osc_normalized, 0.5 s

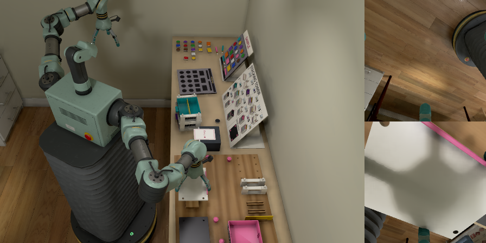R 59 -513 122, 0 0 -100, -86 -51 0, 142, tips 0 -83 145, 71 39 146, -71 39 147. L 560 328 309, 0 0 -100, 0 -100 0, 142, tips 0 82 147, 71 -41 147, -71 -41 147. Base. Camera -667 -823 1391, 60 31 -74, 48 -88 2

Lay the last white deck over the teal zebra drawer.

[0.587, 0.117, 0.105, 0.001, 0.002, 0.030, -0.87, 0.000, 0.000, 0.000, 0.000, 0.000, 0.000, 0.000, 0.000, 0.000, 0.002, 0.000, -0.001, 0.000, 0.000, 0.000, -1.00, 0.000, 0.000, 0.000, 0.000, 0.000, 0.000, 0.000, 0.000, 0.000, 0.000, 0.000, 0.000]
